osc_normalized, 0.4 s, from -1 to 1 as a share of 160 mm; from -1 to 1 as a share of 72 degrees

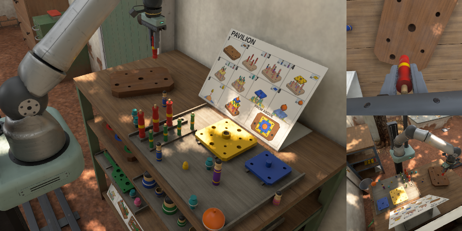R 593 273 1047, 0 0 -100, -5 100 0, 21. Base. Camera -2 -743 1533, 46 67 -59, 83 -56 0

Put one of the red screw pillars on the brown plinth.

[0.052, 0.191, -0.114, -0.001, 0.002, 0.167, 1.00, 0.000, 0.000, 0.000]
